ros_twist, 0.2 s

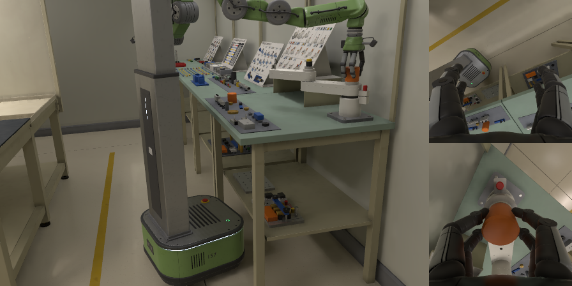R 566 -469 968, 0 0 -100, -94 -34 0, 37, tips 19 -26 145, 18 27 146, -18 25 146, -18 -25 145. L 21 539 992, 0 0 -100, 68 73 0, 126, tips 18 74 147, 18 -74 147, -18 -74 147, -18 74 147. Base. Camera -659 -1601 1196, 43 85 -30, 88 -46 -4

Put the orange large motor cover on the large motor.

right_twist: {linear: {x: 0.003, y: -0.003, z: 0.018}, angular: {x: 0.00, y: 0.00, z: 0.00}}
right_gripper: {position: 0.022}
right_thumb: {thumb_x: 0.000, thumb_y: 0.000, thumb_z: 0.000}
right_index: {index_x: 0.000, index_y: 0.000, index_z: 0.000}
right_middle: {middle_x: 0.000, middle_y: 0.000, middle_z: 0.000}
right_ring: {ring_x: 0.000, ring_y: 0.000, ring_z: 0.000}
left_twist: {linear: {x: 0.004, y: -0.003, z: 0.002}, angular: {x: 0.00, y: 0.00, z: 0.00}}
left_gripper: {position: 0.126}
left_thumb: {thumb_x: 0.000, thumb_y: 0.000, thumb_z: 0.000}
left_index: {index_x: 0.000, index_y: 0.000, index_z: 0.000}
left_middle: {middle_x: 0.000, middle_y: 0.000, middle_z: 0.000}
left_ring: {ring_x: 0.000, ring_y: 0.000, ring_z: 0.000}
cmd_vel: {linear: {x: 0.000, y: 0.000}, angular: {z: 0.00}}
